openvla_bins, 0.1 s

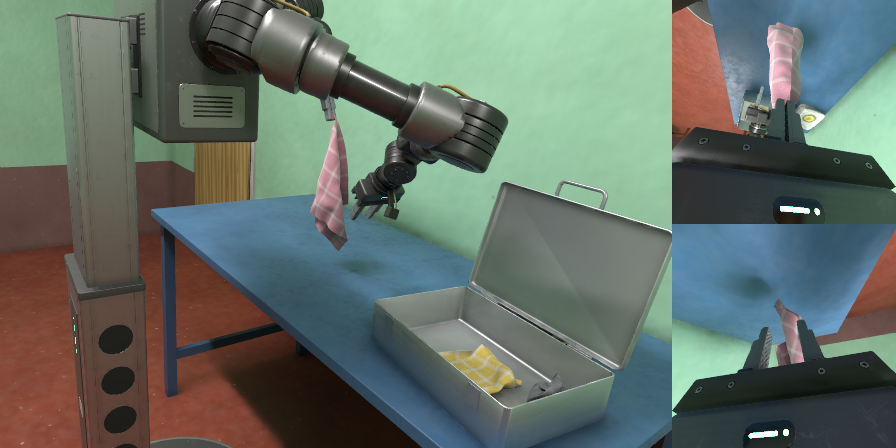R 64 -26 1260, -36 52 77, -87 10 -48, 36. L -15 -287 1349, 20 98 4, 79 -18 59, 2. Base. Camera 541, 8 -95 -29

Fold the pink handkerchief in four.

129 127 129 128 128 128 83 128 127 128 129 137 132 0 128 128 128
